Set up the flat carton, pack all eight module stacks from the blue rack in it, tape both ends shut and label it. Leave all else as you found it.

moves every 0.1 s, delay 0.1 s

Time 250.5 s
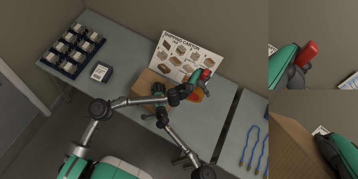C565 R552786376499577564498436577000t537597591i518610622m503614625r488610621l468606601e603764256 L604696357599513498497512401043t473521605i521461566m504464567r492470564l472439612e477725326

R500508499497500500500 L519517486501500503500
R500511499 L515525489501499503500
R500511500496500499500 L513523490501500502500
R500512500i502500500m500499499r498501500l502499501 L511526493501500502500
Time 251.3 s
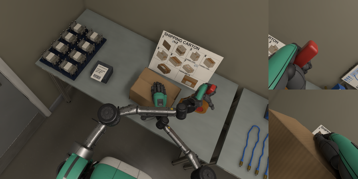C565 R552788375500577564498436577003t536599590i519615620m504619622r487614619l470606601e602764256 L617715348598518499496515401043t473521605i521461566m504464567r492470564l473439612e487731322

Ri506492504m500487503r499492504 L499520501e498508503
R499510501 L500519501
L499519502
Ri497494502m499494503r504497501l497499500 L498518502
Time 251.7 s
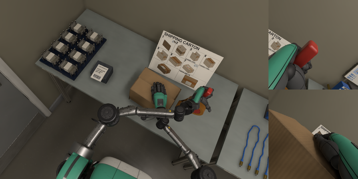C565 R552787375500577564498436577003t537597591i522614621m504617622r485613620l471606601e602764256 L617724348598518499496515401043t473521605i521461566m504464567r492470564l473439612e486736324

Ri495492503m498493504r505496500 L498518502e496507503
Ri494490503r506497500l497500500 L498514503
Ri495495502m498490504r506495501l499498502 L498511503
Ri498495502m500487503r504493502
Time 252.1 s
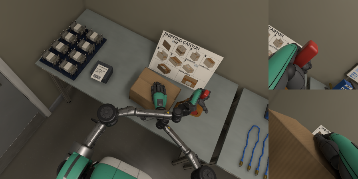C565 R552787375500577564498436577002t536598590i518614620m502617624r489613619l467606601e603764256 L616731348598518499496515401043t473521605i521461566m504464567r492470564l473439612e485740325

Ri500495503m501486503r500492503l499500500
hold
hold
hold
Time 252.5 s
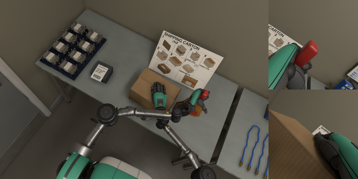C565 R552787375500577564497436577002t536598591i517613621m503616624r490611620l466605602e603764256 L616732348598518499496515401043t473521605i521461566m504464567r492470564l473439612e484741325

hold
L500501502
L500501503
hold
hold
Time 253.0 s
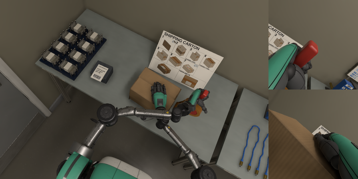C565 R552787375500577564497436577002t536598590i517613621m503616624r490611620l466605601e603764256 L616732349598518499496514401043t473521605i521461566m504464567r492470564l473439612e484741325

hold
L499500502
L498500503500500502500
L496500505
L496500505
L495501505
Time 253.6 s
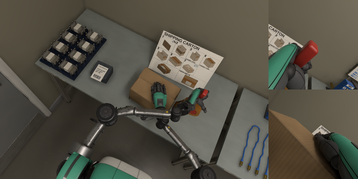C565 R552787375500577564497436577001t536598590i517613621m503616624r490611620l466605601e603764256 L615732349598519499496515401043t473521605i521461566m504464567r492470564l473439612e484741326

L495501505501499501500
L495501506
L496501505500500502500t509505502i500498498
L496500505500500502500t510506502i499498498m500499499l501499500e496495502
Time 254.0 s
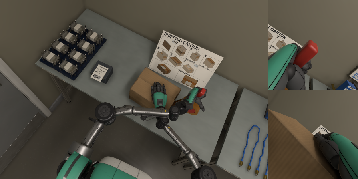C565 R552787375500577564497436577001t536598590i517613621m503616624r490611620l466605601e603764256 L613733351598519500497516401043t473521605i521461566m504464567r492470564l473439612e482741327

L497500504t508506500i499498497m500499498
L498500503t503504498i499498497
Lt502502499m500499498l500499500
Lt502499502
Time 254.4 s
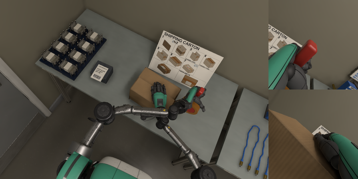C565 R552787375500577564497436577001t536598590i517613621m503616624r490611620l466605601e603764256 L612733352598519500497515401051t482528605i520460566m504464567r492470564l473438612e481741327

hold
L499500502
L498500503
L496500505
L495500505
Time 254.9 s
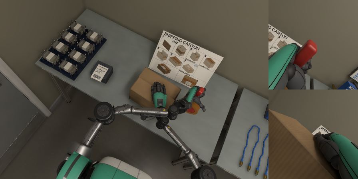C565 R552787375500577564497436577001t536598590i517613621m503616624r490611620l466605601e603764256 L611733353598519500498515401050t484527608i520460566m504464567r492470565l473437612e481741327

L496500504t493496499i502498497
L497501503t490495498l500499500
L498501502501500503500t490495498i502498497
L499500502t493496498
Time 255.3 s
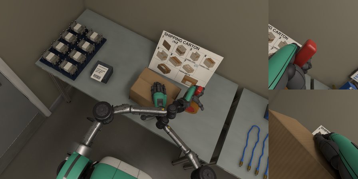C565 R552787375500577564497436577001t536598590i517613621m503616624r490611620l466605601e603764256 L610733354598519500498515401047t479524607i521460565m505464567r492470565l473437612e479741328

Lt499498501i500498497
Lt505502502i498498497
L499499501
L499497501
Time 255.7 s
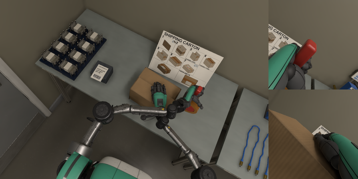C565 R552787375500577564497436577001t536598590i517613621m503616624r490611620l466605601e603764256 L610733354598519501498515401042t475518608i521460565m505464567r492470565l473437612e479741328

L500495501
L500494502
L499495502
L499495502e498492500
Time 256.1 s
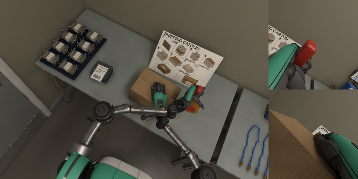C565 R552787375500577564497436577001t536598590i517613621m503616624r490611620l466605601e603764256 L610731354598519501498515401044t479520610i520460565m505464567r492470565l473437612e479740328

L499495501
L499494501
L499495501
hold
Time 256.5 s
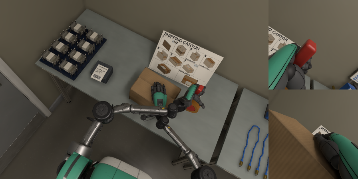C565 R552787375500577564497436577001t536598590i517613621m503616624r490611620l466605601e603764256 L610729354598519501498515401044t479520610i520460565m505464567r492470565l473436612e479739328

hold
hold
L499498502
L499497502
L499495502
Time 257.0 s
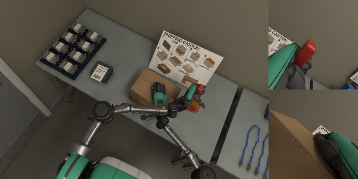C565 R552787375500577564497436577001t536598590i517613621m503616624r490611620l466605601e603764256 L610728354598519501498515401044t479520610i520460565m505464567r492470565l473436612e479739328

L499494501
L499492501e499490500
L499492501
L500494502
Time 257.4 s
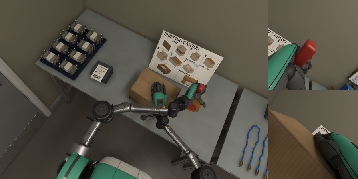C565 R552787375500577564497436577001t536598590i517613621m503616624r490611620l466605601e603764256 L610725354598519501498515401044t479520610i520460565m505464567r492470565l473436612e479737328

Ri504495503m502495501r496500500l503500500 L500492502
Ri506495503m503493501r493500501 L500494501501501502500
Ri507494503m504491502r492499501 L500494501500501501500
Ri507494503m503487503r493497502 L500495500
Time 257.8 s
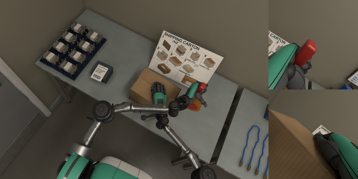C565 R552787375500577564497436577003t536598590i519614620m503617623r487613619l469605601e603765256 L610723354598519501498515401044t479521610i520460565m505464567r492470565l473436612e480736327

Ri506492504r497494502 L501494499
Ri504491504m500487503r503492502l499500500 L501494499500501501500e501493498
L501493500
L500493501t501506497i501498497
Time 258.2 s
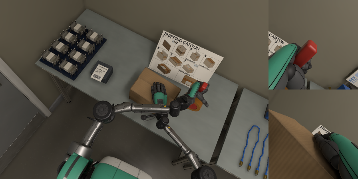C565 R552787375500577564498436577002t538597591i523613621m506615623r483612620l469605601e603764256 L611720353598518500497514401044t479520610i520460565m504464567r492469564l473436612e480735327

L500494501500500501500t502507496i502498497l501499500
L500493501
L500493501t502505497i502498497
L500493501499501500500t502501501i501498497l500499499
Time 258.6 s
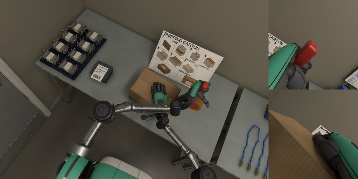C565 R552787375500577564498436577002t538597592i523612622m506615623r484611620l468606601e603764256 L611717353598518500497514401050t481527606i521460565m504464566r492469564l474435612e481733326

L500494501t501498503i500498497
L500494501499500500500
L500494501t499500499i499498498
L500495501499500500500t498504497i499498498r500499498
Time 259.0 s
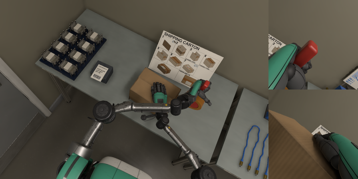C565 R552787375500577564498436577002t538597592i523612622m506615623r484611620l468606601e603764256 L611715352599517499497513401044t483520612i521460565m504464566r492469564l474435611e481732326

L500496501t497504496i498498497r500499497l501499499
L500497501t496502497e500496499
Lt497504496
Lt499504496i501499496l500499500
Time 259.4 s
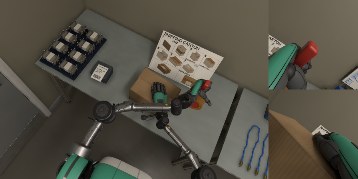C565 R552787375500577564498436577002t538597592i523612622m506615623r484611620l468606601e603764256 L611713352599516499497513401046t479523608i519459565m504463566r491469563l474434610e481731326

hold
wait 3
L499500502
hold
hold
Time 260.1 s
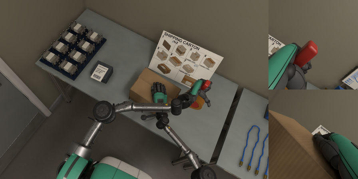C565 R552787375500577564498436577002t538597592i523612622m506615623r484611620l468606601e603764256 L611713352599516499497513401051t479527604i520460565m504463566r491469563l474433610e481731326

L500500502
hold
L501502501
R499514500 L503504499501500502500
L506507497501500503500
R499515500495500500500 L509510496501500503500
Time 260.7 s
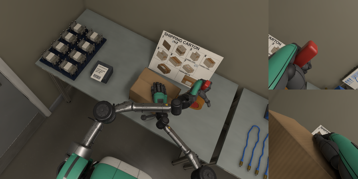C565 R552787375500577564498436577002t538597592i523612622m506615623r484611620l468606601e603764256 L612714352599516499497513401051t479527604i520460565m504463566r491469563l474433610e482732325

R499516500 L510513496501500503500e507500495
R499516500494500500500 L509513495502500504500
R499516500 L508513495502500504500
R499517500 L508516497502500504500
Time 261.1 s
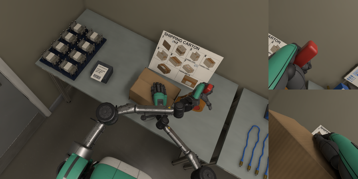C565 R552787375500577564498436577002t538597592i523613621m506615623r484611620l468606601e602764256 L615718349598520499496516401051t479527604i520460565m504463566r491469563l474433610e485732324

L508516498502500504500
R500517501494500500500i496497501m497497502r504500500l499500500 L507515499502500504500
Ri494495502m496495503r506499501 L505515499501500504500
Ri492492503m494492504r508497501 L504515499501500503500e503502499
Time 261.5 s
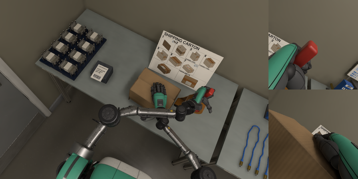C565 R552787375500577564498436577002t538597591i523613621m506615623r484612620l468606601e602764256 L618724348597524500495518402051t479527604i520460565m504463566r491469563l474433610e488734322

Ri494488504m495489504r508493503 L503515500501500503500
R501515501494500500500i497487505m498486504r505489504 L503515501t501498503i501497499l500499500
Ri500488505m500486504r502487504 L503514501501500503500
L503516501501500503500t501498503i502497499l501499499
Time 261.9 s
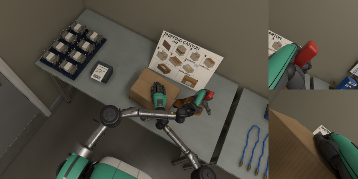C565 R552788375500577564497437577004t536597591i516614620m501618623r490614620l468605601e603764256 L620731347596527500495520402050t479527605i520460565m504463566r491469563l474433610e489736322

L502513501502500503500t501498502i502498498l501499499e501502499
L500511503502500503500t502501500i501499496
L498507504501499503500t502504498i500499495l500499500
L496505505500499503500
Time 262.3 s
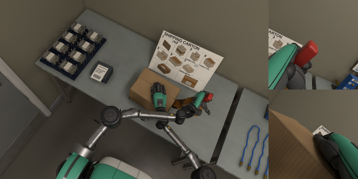C565 R552787375500577564497436577003t537597592i517613621m502617624r490612620l468605601e603764256 L620736347596529501494522403044t481520611i522459566m504463566r492469563l475432609e489738322

L495501506
L493499507t495502496i499498498
L493500507501500502500t491503493i499497498
L493500506t490502492i498497498e493495504
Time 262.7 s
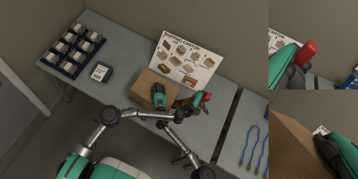C565 R552787375500577564497436577003t537597592i517613621m502617624r490612620l467605601e603764256 L618738348595530502495522403046t483522610i521460565m505464566r492469564l475431609e487739323

L494501507t492500494
L495500506501500503500t497499499
L497501505t505500504i499499496
L498500505
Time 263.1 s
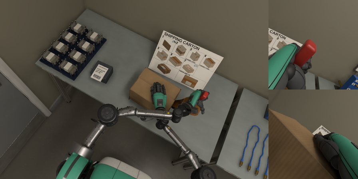C565 R552787375500577564497436577003t537597592i517613621m502617624r490612620l467605601e602764256 L616738349595530502495522403048t472524602i520459566m505464567r492469565l475431609e485738324

hold
hold
hold
L498501504
L496502505
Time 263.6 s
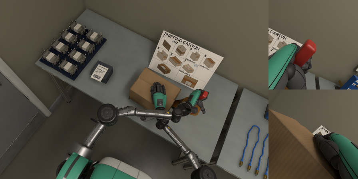C565 R552787375500577564497436577003t537597592i517613621m502617624r490612620l467605601e602764256 L616737350595530502495522403048t478524606i519459565m505464567r492470565l475431609e485738325

L495502506502500504500
L495502507
L495502507502500505500
L495503507
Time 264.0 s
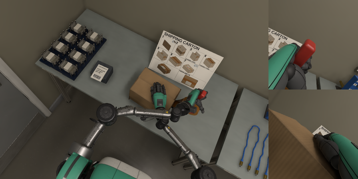C565 R552787375500577564497436577003t537597592i517613621m502617624r490612620l467605601e602764256 L614738351595530503496522403048t478524607i519459566m505464567r492470566l475431609e484739325

L495502506
L496502506503500504500
hold
hold
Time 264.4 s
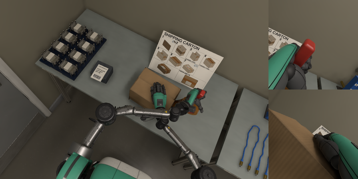C565 R552787375500577564497436577003t537597592i517613621m502616624r490612620l467605601e602764256 L613738351595531503496522403047t478524607i519459566m505464568r492470567l475431609e483739326

L498501504502501505500t509503502i502498497
Lt510503503
Lt508502502i503498497
L498500505t501499501
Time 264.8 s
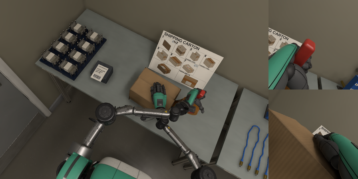C565 R552787375500577564497436577003t537597592i517613621m502616624r490611620l467605601e602764256 L613739352595531503496522403050t487527609i521459566m505464568r493470567l475431609e482739326

L498499505t503499502i500499496
L498498504t505500502i498499495
L498496504e498491501
L498495504
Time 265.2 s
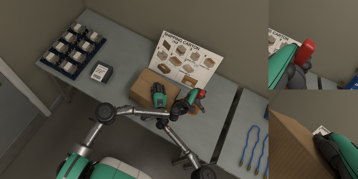C565 R552787375500577564497436577003t537597592i517613621m502616624r490611620l467605601e602764256 L613738352595531503496522403050t491527611i521460565m505464568r493470567l475431609e482739326

L498496504t490499497i499497498
L498495504t490499496
L498495504t490500495i499497498
L498495504t493502494i499498497
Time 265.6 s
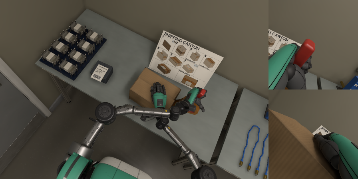C565 R552787375500577564497436577003t537597592i517613621m502616624r490612620l467605601e603764256 L613736352595531503496522403048t485524610i521459566m505464568r493470567l475431609e482738326

L498496504t494499497i498498496
L498497504t494497499i499499495e499491499
hold
hold
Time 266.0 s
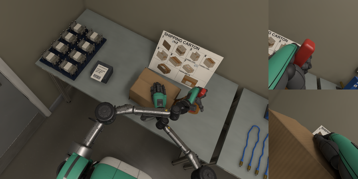C565 R552787375500577564497436577003t537597592i518613621m502616624r490611620l467605601e603764256 L613734352595531503496522403047t476524605i520459566m505464568r493470567l475431609e482737326

hold
hold
L499499505
L499497504
L499494504
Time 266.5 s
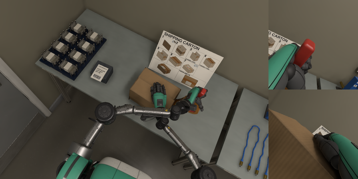C565 R552787375500577564497436577003t537597592i518613621m502616624r490611620l467605601e602764256 L613734352595531503496522403046t475523606i520460566m505464568r493470567l475431609e482736326

L498493505
L498493505
L498494504
L499494503502500504500e499490499
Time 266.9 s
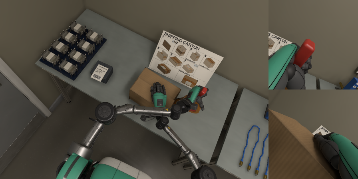C565 R552787375500577564497436577003t537597592i518613621m502616624r490611620l467605601e602764256 L613732352595531503496522403046t475523606i520460566m505464568r492470567l475431609e483735326

L499493503501500503500
L499493503501501502500
L499491502500501501500
L500492500500501501500
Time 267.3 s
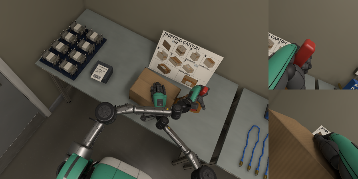C565 R552787375500577564497436577003t537597592i517613621m502616624r490611620l467605601e603764256 L613728352596529503496522402046t475523606i520460565m505464568r492470567l475431609e483734325

L501493499500501501500
L502493500499501501500
L502492501499501500500e501494498
L501491501499501500500t508503502i502498498
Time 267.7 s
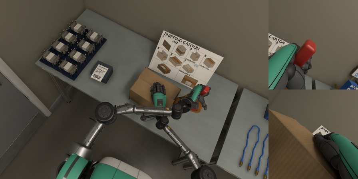C565 R552787375500577564497436577003t537597592i517613621m502616624r490611620l467605601e603764256 L613725350596527501496520402046t475523606i520460565m505464567r492470565l475431609e483733325

L500492502499500500500t510504502
L499493502499500500500t507504501i503498498
L499492502499501500500t499501499
L500492502499501500500t496499499i500498497
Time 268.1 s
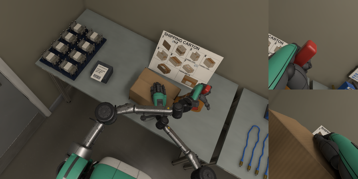C565 R552787375500577564497436577003t537597592i517613621m502616624r490611620l467605601e603764256 L613721350597524501496518402050t483526607i521459566m504464567r492469564l475431609e483732325

L500492502499500500500t499498501i498498496e499495499
L500493502499500499500
L499492503499500499500
L499492504499500499500i500498498
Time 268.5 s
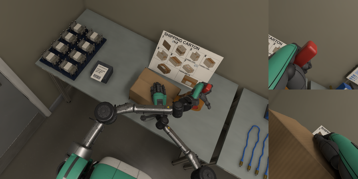C565 R552787375500577564497436577003t537597592i517613621m502616624r490611620l467605601e603764256 L613718350597522500496517401049t481526607i521459565m504463566r491469563l475431609e483731325

L499492503499500499500t499498501i501498497e498495500
L499494503t497498500
L500497503499500500500t497497500i501499496
L500497503t497497500
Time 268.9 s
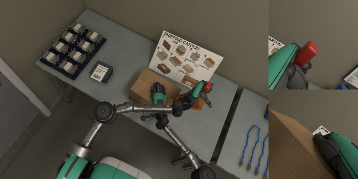C565 R552787375500577564497436577003t537597592i517613621m502616624r490611620l467605601e603765256 L612715351598519499496515401047t481524608i521459566m504463566r491469563l475431609e483730325

Lt498498500i500499495
hold
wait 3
L501501503
L502502503
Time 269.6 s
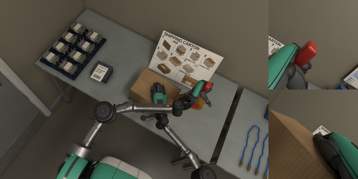C565 R552787375500577564497436577003t537597592i517613621m502616624r490611620l467605601e603765256 L612714351598519499496515401045t478521608i521460565m504463566r491469563l475431609e483730325

hold
L501501502
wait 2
L499500503
L497500504499500500500
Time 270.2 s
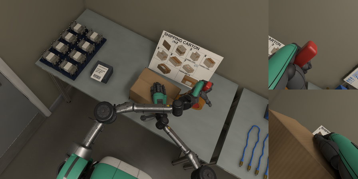C565 R552787375500577564497436577003t537597592i517613621m502616624r490611620l467605601e603765256 L612714351598519499496515401045t478521608i521460565m504463566r491469563l475431609e483730325

L495500505
L494500506499500500500
L494500506499500500500
L494500506498500500500
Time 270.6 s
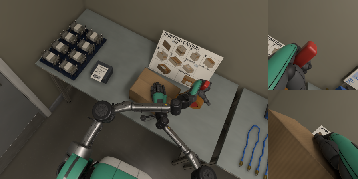C565 R552787375500577564497436577003t537597592i517613621m502616624r490611620l467605601e603765256 L610714352598517499497514401045t478521608i521460565m504463566r491469563l475431609e481731326

L494501506498500500500e492499503
L494502506499500500500
L495504505
L496505505499500500500
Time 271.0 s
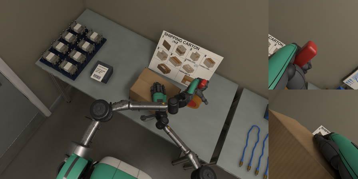C565 R552787375500577564497436577003t537597592i517613621m502616624r490611620l467605601e603764256 L607714354599516499497513401045t478521608i521460565m504463566r491469563l475431609e478731327

L496504506
L497505505
L497506505499500501500
L498507505
